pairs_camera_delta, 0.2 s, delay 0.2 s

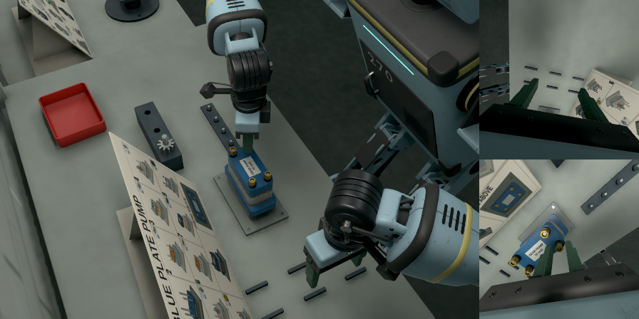R 19 -39 1098, 1 62 79, 5 -79 61, 25. L 161 187 858, 2 61 79, -89 36 -26, 78. Base. Camera 992, -1 -61 -79

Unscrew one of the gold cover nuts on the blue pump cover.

R: position x=+0 y=+0 z=+1 rotation rx=+0.8 ry=+26.3 rz=+34.0 grip=-25 | L: position x=+0 y=+0 z=+0
